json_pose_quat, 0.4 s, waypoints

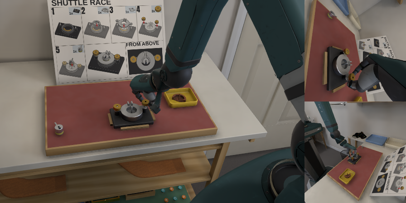R 587 -41 85, 18 -33 -93, 93 36 5, 10, tips 15 29 124, 15 63 125, 6 44 67. Base. Camera -46 398 689, 63 -47 -62, -53 -84 9
{"arm": {"position": [0.587, -0.041, 0.085], "rotation": [0.171, 0.558, 0.807, -0.088], "gripper": 0.010, "thumb": [0.015, 0.029, 0.124], "index": [0.015, 0.063, 0.125], "middle": [0.006, 0.044, 0.067]}, "base": [0.000, 0.000, 0.000]}

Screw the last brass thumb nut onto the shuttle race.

{"arm": {"position": [0.587, -0.041, 0.082], "rotation": [0.169, 0.553, 0.811, -0.093], "gripper": 0.000, "thumb": [0.016, 0.034, 0.123], "index": [0.016, 0.059, 0.124]}}
